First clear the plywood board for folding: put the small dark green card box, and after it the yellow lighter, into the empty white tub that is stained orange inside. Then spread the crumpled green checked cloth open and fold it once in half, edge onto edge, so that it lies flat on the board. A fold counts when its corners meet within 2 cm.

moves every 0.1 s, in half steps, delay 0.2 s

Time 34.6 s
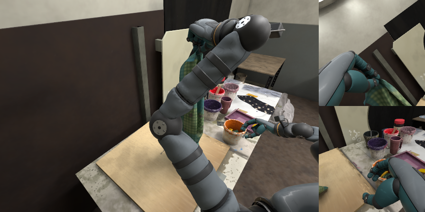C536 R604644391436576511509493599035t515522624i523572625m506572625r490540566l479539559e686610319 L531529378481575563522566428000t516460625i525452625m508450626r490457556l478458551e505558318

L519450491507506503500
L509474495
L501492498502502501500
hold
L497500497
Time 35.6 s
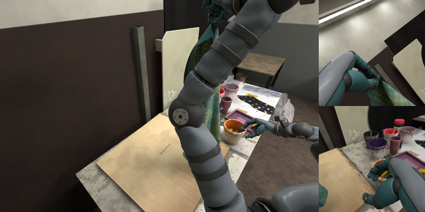C536 R604644391436576511509493599035t515522624i523572625m506572625r490540566l479539559e686610319 L538514376484571569515571431000t516460625i525452625m508450626r490457556l478458551e512552316

hold
hold
hold
hold
hold
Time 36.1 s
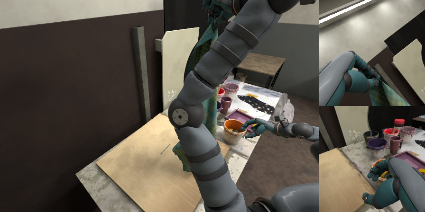C536 R604644391436576511509493599035t515522624i523572625m506572625r490540566l479539559e686610319 L537514376484571569516571431000t516460625i525452625m508450626r490457556l478458551e512552316

hold
hold
hold
hold
hold
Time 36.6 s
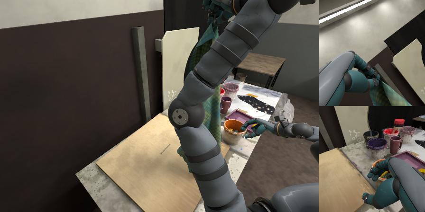C536 R604644391436576511509493599035t515522624i523572625m506572625r490540566l479539559e686610319 L537514376484571569516571431000t516460625i525452625m508450626r490457556l478458551e512552316

hold
hold
hold
hold
hold
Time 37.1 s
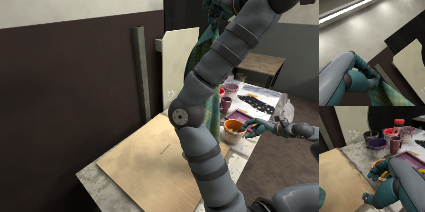C536 R604644391436576511509493599035t515522624i523572625m506572625r490540566l479539559e686610319 L537514376484571569516571431000t516460625i525452625m508450626r490457556l478458551e512552316

hold
hold
hold
hold
hold
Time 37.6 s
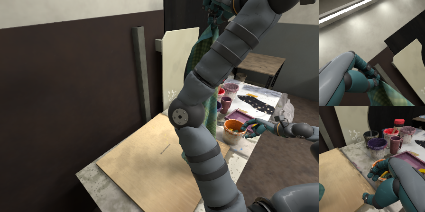C536 R604644391436576511509493599035t515522624i523572625m506572625r490540566l479539559e686610319 L537514376484571569516571431000t516460625i525452625m508450626r490457556l478458551e512552316

hold
hold
hold
hold
hold
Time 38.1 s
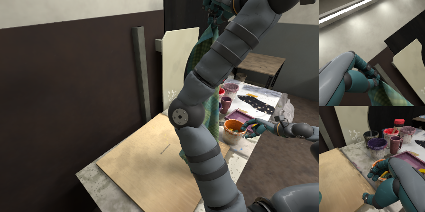C536 R604644391436576511509493599035t515522624i523572625m506572625r490540566l479539559e686610319 L537514376484571569516571431000t516460625i525452625m508450626r490457556l478458551e512552316

hold
hold
hold
hold
hold
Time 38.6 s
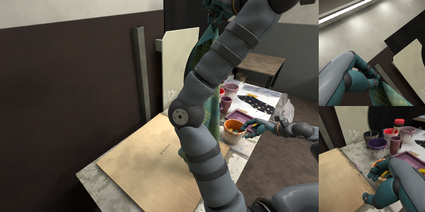C536 R604644391436576511509493599035t515522624i523572625m506572625r490540566l479539559e686610319 L537514376484571569516571431000t516460625i525452625m508450626r490457556l478458551e512552316

hold
hold
hold
hold
hold
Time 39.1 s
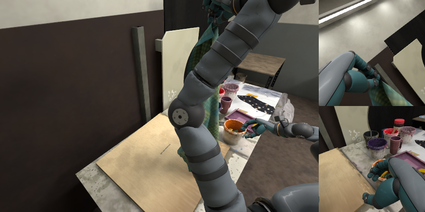C536 R604644391436576511509493599035t515522624i523572625m506572625r490540566l479539559e686610319 L537514376484571569516571431000t516460625i525452625m508450626r490457556l478458551e512552316

hold
hold
hold
hold
hold
